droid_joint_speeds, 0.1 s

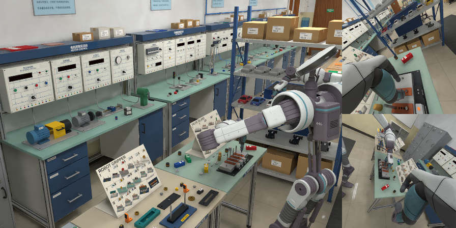R joints 108 74 -96 97 125 -72 -62, 598 -401 384, 0 0 -100, 17 99 0, 22, tips 24 29 133, 25 88 135, 9 54 92. L joints 63 50 -81 124 39 -54 37, 513 49 109, 0 -1 -100, -72 69 -1, 14, tips 21 -34 153, 23 -82 155, 9 -54 93. Torso joints 558. Base. Camera -1105 1653 1169, 81 -49 -34, -52 -86 0

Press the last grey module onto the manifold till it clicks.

[-0.02, -0.01, -0.01, -0.01, 0.00, 0.01, -0.01, 0.82, 0.000, 0.000, 0.000, 0.000, 0.000, 0.000, 0.000, 0.000, 0.000, -0.11, -0.47, 0.20, -0.14, -0.48, -0.83, 0.98, 0.89, 0.000, 0.000, 0.000, 0.000, 0.000, 0.000, 0.000, 0.000, 0.000, 0.005, 0.000, 0.000, 0.00]
